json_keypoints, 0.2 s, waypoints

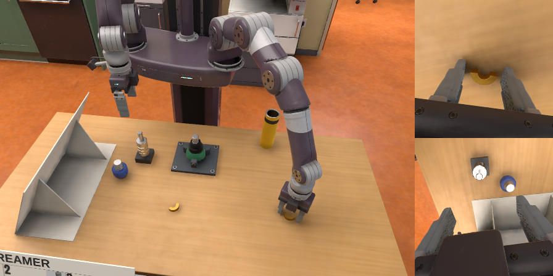R 327 -68 283, 0 0 -100, 97 26 0, 94. L 408 515 16, 1 0 -100, 26 96 0, 54. Base. Camera 978 395 893, -67 -20 -71, -29 96 1
{"right": {"points": [326.6, -68.4, 403.3, 271.6, -83.0, 283.3, 381.7, -53.7, 283.4]}, "left": {"points": [407.2, 515.0, 136.5, 417.8, 550.4, 16.5, 398.4, 479.0, 16.5]}, "base": [0.0, 0.0, 0.000]}

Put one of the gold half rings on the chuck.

{"right": {"points": [326.6, -68.9, 403.3, 271.8, -83.3, 283.1, 381.9, -54.0, 283.5]}, "left": {"points": [408.6, 512.9, 133.4, 419.3, 548.3, 13.4, 399.8, 476.8, 13.5]}, "base": [0.8, 0.4, 0.000]}
